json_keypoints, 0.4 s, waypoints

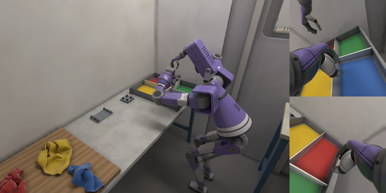R 572 -379 1023, 0 0 -100, 100 1 0, 34, tips 15 22 125, 21 71 126, 4 72 126, -13 72 122. L 453 -123 950, 0 -1 -100, -28 96 -1, 31, tips 15 -24 124, 21 -70 125, 4 -70 125, -13 -71 122. Base. Camera -201 1245 1760, 50 -69 -52, -82 -57 -2
{"right": {"points": [571.8, -379.3, 1143.4, 545.2, -379.1, 1023.3, 599.4, -378.8, 1023.5], "thumb": [14.9, 22.4, 124.6], "index": [21.5, 71.5, 125.6], "middle": [3.9, 71.8, 125.5], "ring": [-12.6, 72.1, 121.8]}, "left": {"points": [453.5, -121.5, 1069.6, 446.2, -98.5, 949.3, 460.6, -147.8, 949.9], "thumb": [15.1, -23.7, 124.3], "index": [20.9, -70.0, 125.4], "middle": [4.2, -70.1, 125.4], "ring": [-12.7, -70.7, 121.6]}, "base": [0.0, 0.0, 0.000]}

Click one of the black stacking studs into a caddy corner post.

{"right": {"points": [571.9, -379.3, 1143.0, 545.3, -379.2, 1022.9, 599.2, -378.9, 1023.1], "thumb": [15.1, 23.0, 124.7], "index": [21.4, 70.7, 125.5], "middle": [4.0, 71.3, 125.5], "ring": [-12.6, 72.0, 121.7]}, "left": {"points": [489.7, -43.8, 1092.6, 472.0, -22.8, 972.6, 508.3, -63.6, 972.5], "thumb": [15.2, -21.7, 124.3], "index": [20.9, -71.2, 125.4], "middle": [4.2, -72.6, 125.5], "ring": [-12.6, -71.8, 121.6]}}
